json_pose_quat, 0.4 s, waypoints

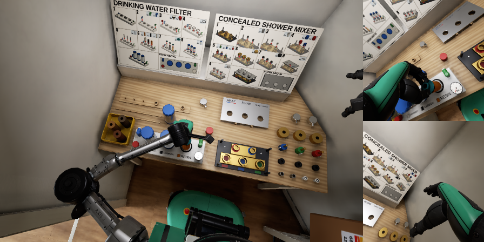R 585 -208 466, 21 0 -98, 98 0 21, 96, tips 15 -12 123, 21 106 124, 4 106 125, -13 107 122, -28 104 102. L 411 233 163, -28 -5 -96, -96 -6 28, 15, tips 15 -31 124, 24 -61 125, 6 -62 125, -11 -43 56, -22 -42 51. Base. Camera 204 191 1023, 30 9 -95, 25 -97 -1
{"right": {"position": [0.585, -0.208, 0.466], "rotation": [0.074, 0.703, 0.703, 0.072], "gripper": 0.096, "thumb": [0.015, -0.012, 0.123], "index": [0.021, 0.106, 0.124], "middle": [0.004, 0.106, 0.125], "ring": [-0.013, 0.107, 0.122], "little": [-0.028, 0.104, 0.102]}, "left": {"position": [0.411, 0.233, 0.163], "rotation": [0.117, 0.724, -0.674, -0.085], "gripper": 0.015, "thumb": [0.015, -0.031, 0.124], "index": [0.024, -0.061, 0.125], "middle": [0.006, -0.062, 0.125], "ring": [-0.011, -0.043, 0.056], "little": [-0.022, -0.042, 0.051]}, "base": [0.000, 0.000, 0.000]}

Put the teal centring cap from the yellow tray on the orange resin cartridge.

{"left": {"position": [0.405, 0.233, 0.162], "rotation": [0.026, 0.730, -0.683, 0.000], "gripper": 0.001, "thumb": [0.016, -0.039, 0.122], "index": [0.023, -0.056, 0.124], "middle": [0.006, -0.060, 0.123], "ring": [-0.010, -0.043, 0.056], "little": [-0.022, -0.042, 0.052]}}
